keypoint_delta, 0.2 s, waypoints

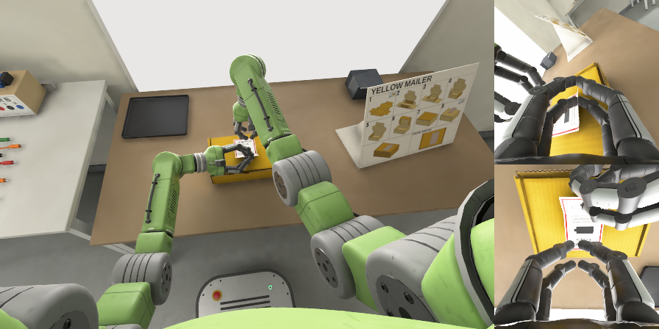R 4 663 506, 1 100 0, -99 1 -14, 4, tips 19 -10 146, 18 10 147, -18 9 146, -18 -9 146. L 3 678 419, 90 29 32, 7 63 -77, 0, tips 18 4 145, 18 -5 145, -18 -2 144, -18 7 144. Base. Camera 1535, 0 87 50, 100 0 0

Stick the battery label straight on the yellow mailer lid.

R501506497504500501495500499t500501500i500500500m500500501r500500500 L500500500500503496500497503t500472480i500540468m500537470r500462471 B500500500
